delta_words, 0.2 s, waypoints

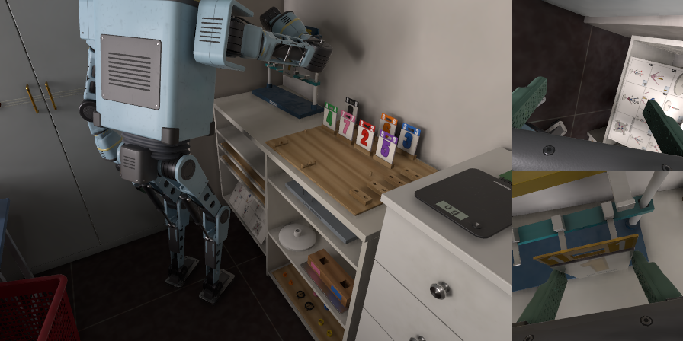R 135 420 1525, 39 89 23, 53 -1 -85, 74. L -533 994 1411, 45 80 39, 72 -58 37, 110. Base. Camera 1435, -1 55 84, 100 3 0

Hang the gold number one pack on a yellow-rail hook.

R left 31 up 16 away 40 tipaway 0 close 10 L left 1 B500500500
